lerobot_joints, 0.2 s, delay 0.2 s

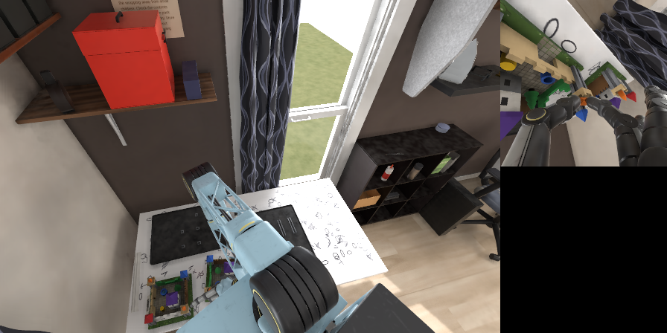R joints 5 100 -3 127 -34 -82 -90, 366 95 120, 48 48 -73, -31 88 37, 9, tips 0 -17 176, 30 110 168, 0 15 178, -30 109 170. Torso joints 865. Base. Camera 4 154 1307, 55 -43 -72, -62 -79 0
{"j1.pos": 4.5, "j2.pos": 100.0, "j3.pos": -3.1, "j4.pos": 127.4, "j5.pos": -33.7, "j6.pos": -81.6, "j7.pos": -89.5, "grip.pos": 6, "thumb_x.pos": 0.0, "thumb_y.pos": -17.5, "thumb_z.pos": 175.7, "index_x.pos": 30.3, "index_y.pos": 110.0, "index_z.pos": 168.4, "middle_x.pos": 0.0, "middle_y.pos": 14.7, "middle_z.pos": 177.9, "ring_x.pos": -30.3, "ring_y.pos": 108.8, "ring_z.pos": 169.7, "t1.pos": 865.0, "forward.pos": 0.0, "left.pos": 0.0, "turn_left.pos": 0.0}

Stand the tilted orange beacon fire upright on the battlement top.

{"j1.pos": 4.7, "j2.pos": 98.9, "j3.pos": -3.7, "j4.pos": 129.8, "j5.pos": -34.2, "j6.pos": -82.9, "j7.pos": -90.0, "grip.pos": 0, "thumb_x.pos": 0.0, "thumb_y.pos": -13.3, "thumb_z.pos": 174.3, "index_x.pos": 30.3, "index_y.pos": 105.8, "index_z.pos": 170.7, "middle_x.pos": 0.0, "middle_y.pos": 8.9, "middle_z.pos": 175.5, "ring_x.pos": -30.3, "ring_y.pos": 112.4, "ring_z.pos": 166.8, "t1.pos": 865.0, "forward.pos": 0.2, "left.pos": 0.0, "turn_left.pos": 0.0}
